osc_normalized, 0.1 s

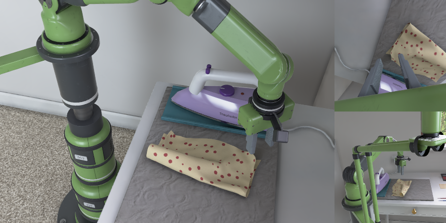R 509 262 90, 1 6 -100, -12 -99 -6, 40. Camera 890 -212 769, -61 36 -70, 51 86 0

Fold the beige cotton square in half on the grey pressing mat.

[0.005, -0.058, 0.056, 0.000, 0.000, 0.000, 0.22]
